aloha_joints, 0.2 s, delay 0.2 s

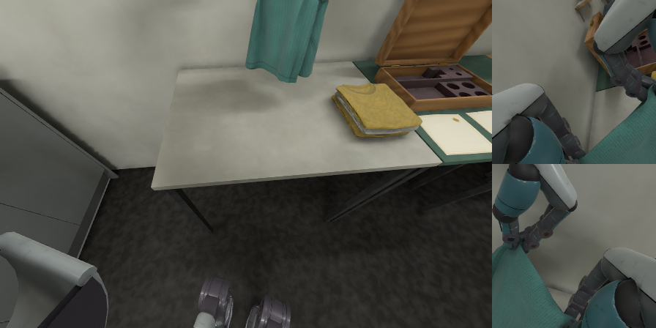R joints 151 26 -93 93 74 -81 65, 836 17 321, 8 -4 -100, 100 4 8, 0, tips 24 48 154, 29 70 154, 6 66 155. L joints 145 41 -89 79 100 -64 2, 904 150 325, 7 -4 -100, -78 62 -8, 0, tips 20 -45 153, 29 -63 155, 6 -61 153. Torso joints 276. Base. Head 17 57. Camera 246 21 411, 52 16 -84, 29 -96 0
[2.534, 0.707, -1.547, 1.380, 1.743, -1.121, 0.027, 0.00, 0.020, -0.045, 0.153, 0.029, -0.063, 0.155, 0.006, -0.061, 0.153, 2.642, 0.457, -1.627, 1.618, 1.297, -1.407, 1.138, 0.00, 0.024, 0.048, 0.154, 0.029, 0.070, 0.154, 0.006, 0.066, 0.155, 0.276, 0.000, 0.000, 0.000, 0.297, 0.992]

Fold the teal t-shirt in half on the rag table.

[2.567, 0.656, -1.593, 1.400, 1.620, -1.098, 0.265, 0.00, 0.026, -0.077, 0.140, 0.028, -0.040, 0.145, 0.007, -0.052, 0.149, 2.614, 0.527, -1.614, 1.575, 1.322, -1.291, 0.910, 0.00, 0.025, 0.080, 0.139, 0.029, 0.049, 0.146, 0.007, 0.054, 0.149, 0.275, 0.000, 0.000, 0.000, 0.297, 0.992]
